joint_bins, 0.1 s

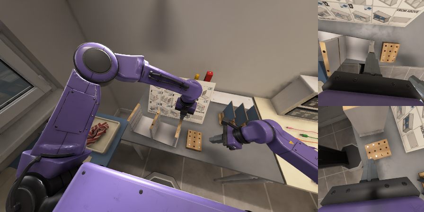R joints 47 83 124 133 76 75 -59, 378 -200 166, 5 47 -88, 99 -13 -1, 0. L joints 122 2 52 89 -32 -71 -102, 471 -31 184, 0 0 -100, -12 -99 0, 0. Torso joints 788. Base. Head 14 52. Camera 123 18 697, 60 15 -79, 24 -97 0

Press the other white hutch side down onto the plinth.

128 126 128 128 127 129 130 0 128 128 128 128 128 128 128 0 128 128 128 128 128 128
